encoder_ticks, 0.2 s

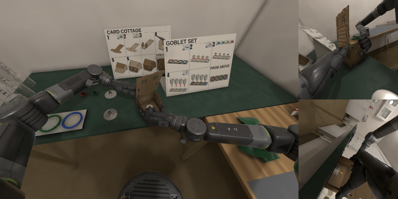R joints 73 46 -96 125 -26 -20 8, 460 20 46, 89 41 -21, -42 91 0, 78, tips 17 -25 118, 15 93 127, 6 43 73, -10 41 65, -21 40 59. L joints 81 41 -77 68 141 -77 -63, 514 135 37, -37 -40 -84, -13 92 -38, 30, tips 56 -103 75, 26 -144 96, 4 -153 102, -18 -144 98, -40 -122 87. Torso joints 177. Base. Head 3 40. Camera 163 5 473, 64 4 -77, 5 -100 -1
2884,2574,960,3474,1747,1821,2135,78,17,-25,118,15,93,127,6,43,73,-10,41,65,-21,40,59,2968,2513,1174,2824,3647,1172,1331,30,56,-103,75,26,-144,96,4,-153,102,-18,-144,98,-40,-122,87,177,0,0,2048,2083,2504

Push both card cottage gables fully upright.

2883,2573,961,3473,1747,1822,2135,77,18,-24,118,14,93,127,6,43,72,-10,41,65,-21,40,58,2968,2512,1174,2824,3645,1172,1331,30,56,-103,75,26,-142,97,4,-153,102,-18,-144,98,-39,-123,85,177,0,0,2048,2083,2504
